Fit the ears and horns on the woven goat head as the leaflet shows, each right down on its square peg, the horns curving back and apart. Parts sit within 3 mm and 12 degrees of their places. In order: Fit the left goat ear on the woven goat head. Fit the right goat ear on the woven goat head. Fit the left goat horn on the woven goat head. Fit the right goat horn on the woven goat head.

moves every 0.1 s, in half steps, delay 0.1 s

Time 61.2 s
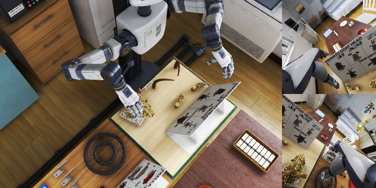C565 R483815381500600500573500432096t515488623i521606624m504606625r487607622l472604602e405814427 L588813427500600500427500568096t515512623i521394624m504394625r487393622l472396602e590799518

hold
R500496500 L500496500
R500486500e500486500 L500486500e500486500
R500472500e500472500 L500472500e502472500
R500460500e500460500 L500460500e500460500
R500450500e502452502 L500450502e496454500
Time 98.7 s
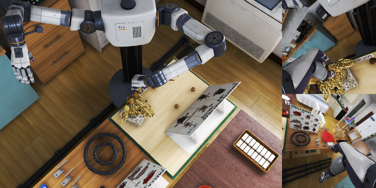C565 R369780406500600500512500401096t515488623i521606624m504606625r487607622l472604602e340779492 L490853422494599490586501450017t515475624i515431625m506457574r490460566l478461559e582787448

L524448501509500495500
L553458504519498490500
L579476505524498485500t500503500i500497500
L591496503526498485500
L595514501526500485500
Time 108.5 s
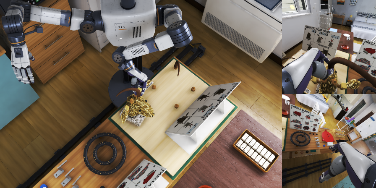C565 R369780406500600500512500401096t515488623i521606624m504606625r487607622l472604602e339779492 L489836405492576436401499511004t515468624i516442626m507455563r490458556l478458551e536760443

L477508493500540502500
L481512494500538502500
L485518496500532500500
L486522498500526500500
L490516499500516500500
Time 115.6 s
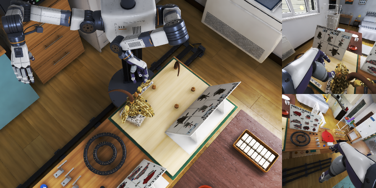C565 R369780406500600500512500401096t515488623i521606624m504606625r487607622l472604602e340779492 L491835424503578438400498493021t515478624i515428626m506457574r490460567l479461559e532759444

L521492540504462500500e500520486
L521498544504460500500
L522504546502460500500
L524510546502462502500
L526514545504462502500
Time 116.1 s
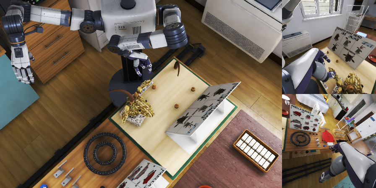C565 R369780406500600500512500401096t515488623i521606624m504606625r487607622l472604602e339779492 L497834436525580445409499458021t515478624i515428626m506457574r490460567l479461559e531762442

L529518545504462502500e503490508
L531524545504462502500e500478516
L529528545502462502500e505488509
L530532547502462502500e514506498
L531536545504462502500e523514491
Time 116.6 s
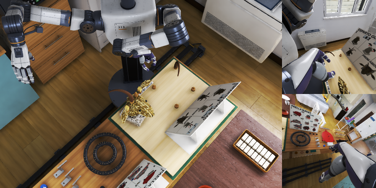C565 R369780406500600500512500401096t515488623i521606624m504606625r487607622l472604602e339779492 L505839448539581457427499431021t515478624i515428626m506457574r490460567l479461559e532759443

L535540540504462504500
L535544538502462504500
L535546538502464502500
L535552540502464502500e542538481
L535556540502464504500e561562475
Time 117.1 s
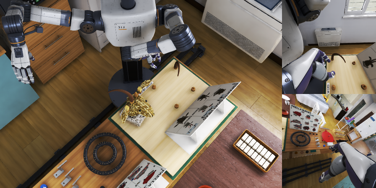C565 R369780406500600500512500401096t515488623i521606624m504606625r487607622l472604602e340779492 L515852461551583476458499409021t515478624i515428626m506457574r490460567l479461559e539765441

L539560538500464504500e582584474
L542560533500464504500e589590485
L540560532502462504500e582572498
L536560532500462504500e567552508
L534558530500464502500
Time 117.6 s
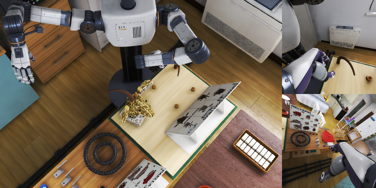C565 R369780406500600500512500401096t515488623i521606624m504606625r487607622l472604602e339780492 L526868471553585495492500400021t515478624i515428626m506457574r490460567l479461559e559784436

L531558527500464504500
L531558523500464504500e578560529
L533560522498462504500e596582545
L533556520498464504500e597582557
L530550517498466504500e588574566
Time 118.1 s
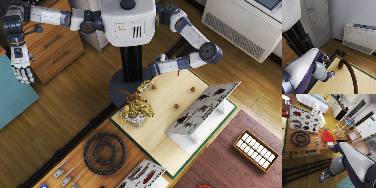C565 R369780406500600500512500401096t515488623i521606624m504606625r487607622l472604602e339780492 L534884479549586513526500403021t515478624i515428626m506457574r490460567l479461559e579799443

L528542515500472502500e572560566
L526536513500478500500e555548558
L517522508498488500500
hold
L500500500500500500500
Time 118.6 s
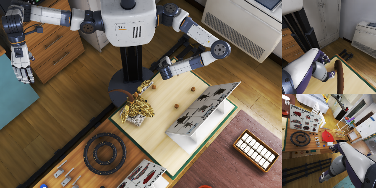C565 R369779406500600500512500401096t515488623i521606624m504606625r487607622l472604602e340780492 L540893483545587522545500410021t515478624i515428626m506457574r490460567l479461559e596814458

hold
hold
L508506503
L517514508e519518524
L522518512502498500500e520526530
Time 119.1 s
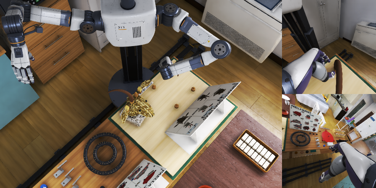C565 R369780406500600500512500401096t515488623i521606624m504606625r487607622l472604602e340779492 L541894483545587522545500410021t515478624i515428626m506457574r490460567l479461559e596814459

L522516512e519518528
L519512508e517512524
L513506507e515508520
L506504503e505508511
hold
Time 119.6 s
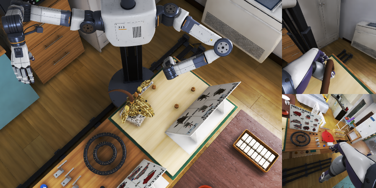C565 R369780406500600500512500401096t515488623i521606624m504606625r487607622l472604602e340779492 L546897485545586523545501411021t515478624i515428626m506457574r490460567l479461559e601818466

hold
Lt500494500i500506500
hold
Li500506500
Lt500495500i500506500
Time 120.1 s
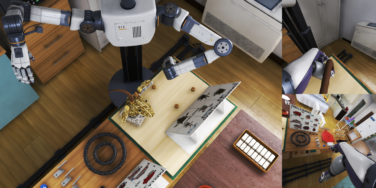C565 R369780406500600500512500401096t515488623i521606624m504606625r487607622l472604602e339779492 L546898485545586523545501411014t516474624i516433626m506457574r490460567l479461559e601819466

Li500506500
Lt499496500i500507500
Lt499496500i500507500
Lt500495500i501507500
Lt500494498i501507497
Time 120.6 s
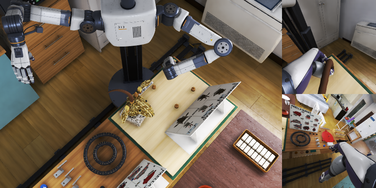C565 R369780406500600500512500401096t515488623i521606624m504606625r487607622l472604602e339779492 L546897485545586523545501411006t515470625i515440626m506457574r490460567l479461559e601819466

Lt502485495i503515493m500500497r500500497l500500498
Lt502476491i504523489
Lt503475490i505524489m500500497r500500497l500500497
Li504524489m500500497r500500497
Lm500500497r500500497l501499498
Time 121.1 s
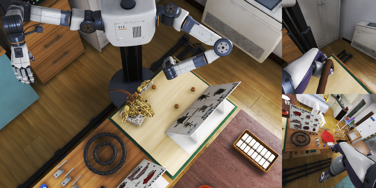C565 R369780406500600500512500401096t515488623i521606624m504606625r487607622l472604602e339779492 L546898485545586523545500411004t515468624i516442625m506456571r490460563l479460556e601819466

Lm500500497r500500497l501499498
Lm500500497r500500497l501499498
hold
L500498500m500500497r500499497l500500498
L500490500
L500480498m500500497l500500498
L500470500
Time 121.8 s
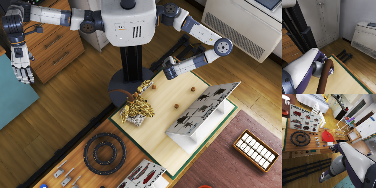C565 R369780406500600500512500401096t515488623i521606624m504606625r487607622l472604602e339779492 L546897485545586523545501411004t515467624i516442625m506456566r490460559l479459553e602818467

L500464500m500499498r500499499l500499499
L500456498500502500500
L496448496500506500500
L488448485500518498500r499499499
L479452476500530498500
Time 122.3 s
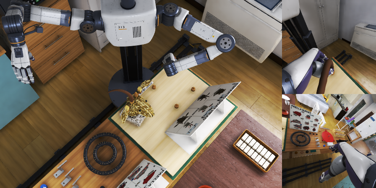C565 R369780406500600500512500401096t515488623i521606624m504606625r487607622l472604602e339779492 L546886485545587522544500410004t515467624i516442625m506455563r490459557l478458551e603814468

L472456471500534500500
Re500502500 L470456469500536500500e446472434
L470458469500536500500
L468458468500536500500
L468458466500536500500
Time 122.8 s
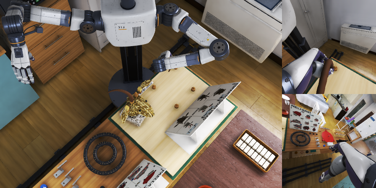C565 R369780406500600500512500401096t515488623i521606624m504606625r487607622l472604602e339779492 L539874477549587507514500401004t515467624i516442625m506455563r490458556l478458551e591807453

L467456464500536498500
L465454462500536498500e432458456
L463456460500536500500e427436462
L465456458500536500500e426418472
L467456458500536500500e426410485
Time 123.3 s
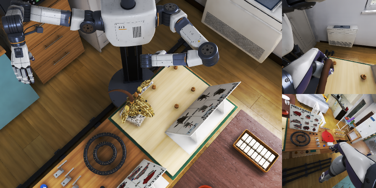C565 R369780406500600500512500401096t515488623i521606624m504606625r487607622l472604602e340779492 L530862466549587490480499402004t515467624i516442625m506455563r490458556l478458551e574796440

L465456458500534500500e427410495
L463456456500536500500e426414503
L463456456498536500500e431416512
L465458458498536500500e441434515
L465462460500536500500e459462509
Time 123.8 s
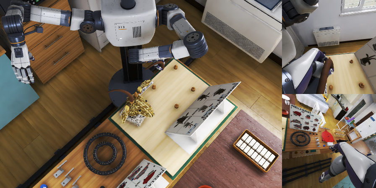C565 R369780406500600500512500401096t515488623i521606624m504606625r487607622l472604602e339779492 L520850454543587474449499414004t515467624i516442625m506455563r490458556l478458551e554773439

L465464458500536500500e466476506
L469468455498536500500e463464514
L469472457498536500500e464458518
L467474460500536500500e465454524
L467474460500536500500e470462522
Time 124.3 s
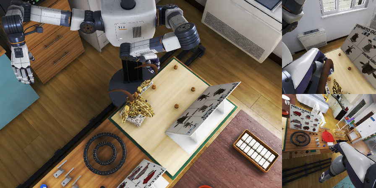C565 R369780406500600500512500401096t515488623i521606624m504606625r487607622l472604602e340779492 L511841443533587462426499433004t515467624i516442625m506455563r490458556l478458551e544762443

L469476459498536500500e482478514
L471480457498538500500e484478514
L471486459500538500500e482474518
L471488463500538500500e488480516
L472492465500538500500
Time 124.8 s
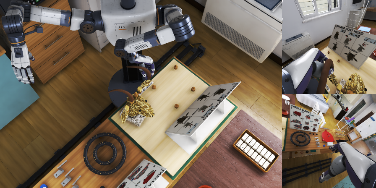C565 R369780406500600500512500401096t515488623i521606624m504606625r487607622l472604602e339779492 L502835431518587453407499462004t515467624i516442625m506455563r490458556l478458551e537755447

L472494467498538500500
L476498467498538502500
L478502468500538502500
L479504472500538500500
L479506474500538500500
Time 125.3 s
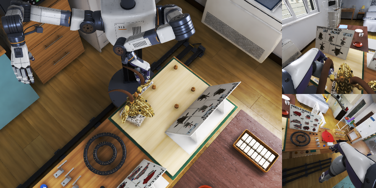C565 R369780406500600500512500401096t515488623i521606624m504606625r487607622l472604602e339779492 L494834421499587450400498500004t515467624i516442625m506455563r490458556l478458551e539755448

L481508476500536500500
L483510478500536502500e527516491
L485512480500536502500e531518490
L488516481498536500500
L490520483498532500500
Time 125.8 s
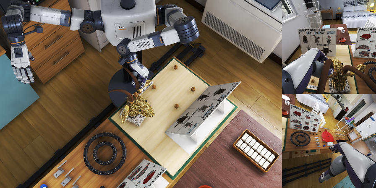C565 R369780406500600500512500401096t515488623i521606624m504606625r487607622l472604602e339779492 L488836415482587454406498534004t515467624i516442625m506455563r490458556l478458551e544758446

L491520489500524502500
L495514495500512502500
L498506498500504500500
hold
hold
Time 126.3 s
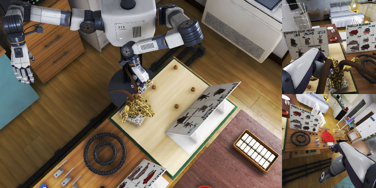C565 R369780406500600500512500401096t515488623i521606624m504606625r487607622l472604602e339779492 L486840412473586458413498550004t515467624i516442625m506455563r490458556l478458551e548761445

hold
L500502502498498496500
L500506502497496492500
L498508500
L498506500
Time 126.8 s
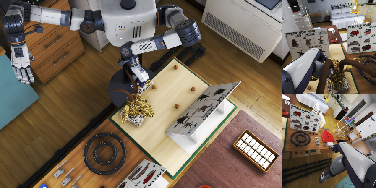C565 R369780406500600500512500401096t515488623i521606624m504606625r487607622l472604602e339779492 L486841412477587456413501549004t515467624i516442625m506455563r490458556l478458551e545760444

L500504500500500498500
L500504500
L500504500
L500504500
L500504502
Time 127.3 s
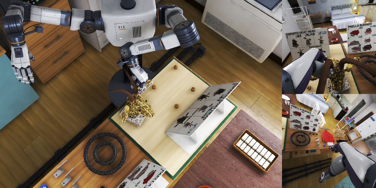C565 R369780406500600500512500401096t515488623i521606624m504606625r487607622l472604602e339779492 L486842412478587456413502549004t515467624i516442625m506455563r490458556l478458551e544761444

hold
L500502500
L500504500
L500508500
L500510500500502500500
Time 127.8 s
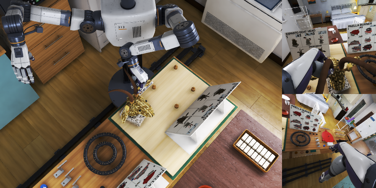C565 R369780406500600500512500401096t515488623i521606624m504606625r487607622l472604602e339779492 L486843413478587456413502549004t515467624i516442625m506455563r490458556l478458551e543761443

L500512500
L500512500500502500500
L500512500500502500500
L500510500500502500500
L500508500
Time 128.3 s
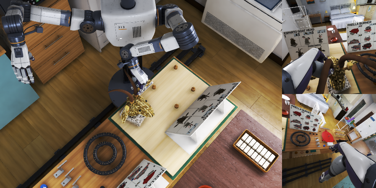C565 R369780406500600500512500401096t515488623i521606624m504606625r487607622l472604602e339779492 L486846413477587456414502550004t515467624i516442625m506455563r490458556l478458551e543763442

L500506500
L502504500
L502504500
L502504500
L500506500
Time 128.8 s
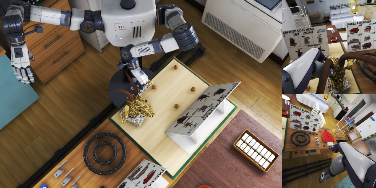C565 R369780406500600500512500401096t515488623i521606624m504606625r487607622l472604602e339779492 L486848413477587456414502551004t516468624i516442625m506455563r490458556l478458551e543764441

L500506500
L502508500
L502510500
L500500498500500500500
L500500500
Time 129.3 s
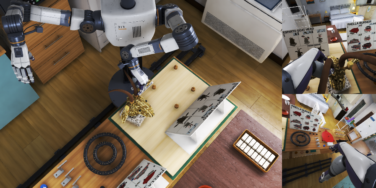C565 R369780406500600500512500401096t515488623i521606624m504606625r487607622l472604602e339779492 L486848413477587456414502550004t516467624i516442625m506455563r490458556l478458551e543764441

hold
hold
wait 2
Lt501477491i504523490r500499500
Lt501489497i502511497
Lt500501500i499500500r500501500
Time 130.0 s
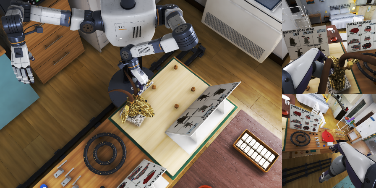C565 R369780406500600500512500401096t515488623i521606624m504606625r487607622l472604602e339779492 L486848413477587456414502550004t516468624i516442625m506455563r490458556l478458551e543764441

Lt500503500i498498500r500501500
Lt500504500i499496499
Lt500507500i500491499m500501503r500501502l500501501
Lt499507500i499491500m500500504r500501504l500501503
Lt499503500i499494500m500501508l500501503
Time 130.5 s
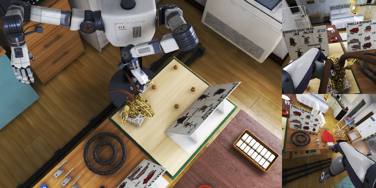C565 R369780406500600500512500401096t515488623i521606624m504606625r487607622l472604602e339779492 L486848413477587456414502550014t516474624i516435625m506456564r490459557l478459552e543764441

Lr500500506l501501505
Lm500499504l500500503
Li500501500m500500502r500500504l500500503
Lm500500502r500500502l500500502
Lm500501503r500500502
Lt500502500i500498500m500500502
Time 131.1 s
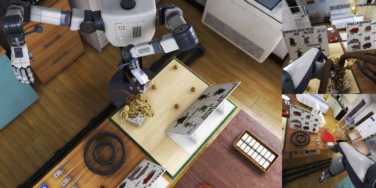C565 R369780406500600500512500401096t515488623i521606624m504606625r487607622l472604602e339779492 L486848413477587456414502550017t515475624i515431625m506456572r490460565l478460558e543764441

L505496507t500514500i500486500m500500502l500500501
L510490517t500526500i500475500
L515482528t500532499i500468498l501501501
L520478536t500524499
L526476535508500497500t500513498
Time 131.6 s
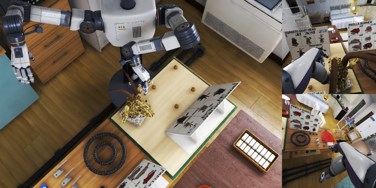C565 R369780406500600500512500401096t515488623i521606624m504606625r487607622l472604602e339779492 L488845417477587456414502550061t515504624i515401625m506457574r490460566l479461559e544762443

L530474529517500492500
L534478516523500489500
L536484502527500487500
L539486493526500485500t501501500
L541486493523500487500t500501500
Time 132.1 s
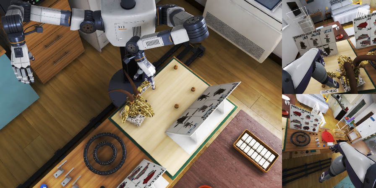C565 R369780406500600500512500401096t515488623i521606624m504606625r487607622l472604602e339780492 L497840422484595472414501551071t515512623i515395623m506457574r490460566l479461559e554759448

L530490496515500492500
L514496498
L502498500
hold
hold
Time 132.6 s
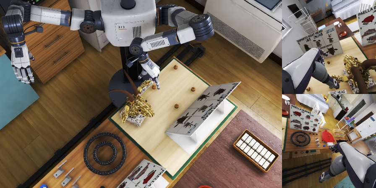C565 R369780406500600500512500401096t515488623i521606624m504606625r487607622l472604602e339779492 L503838422489598481414500551072t515513623i515395623m506457574r490460566l479461559e560759451

hold
hold
hold
hold
hold
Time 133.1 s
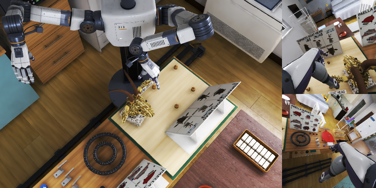C565 R369780406500600500512500401096t515488623i521606624m504606625r487607622l472604602e339779492 L503838422489598481414500551072t515513623i515395623m506457574r490460566l479461559e560759451

hold
hold
hold
hold
hold
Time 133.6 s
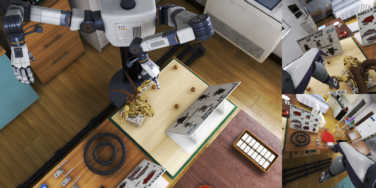C565 R369780406500600500512500401096t515488623i521606624m504606625r487607622l472604602e339779492 L502838422489598481414500551072t515513623i515395623m506457574r490460566l479461559e560759451

done
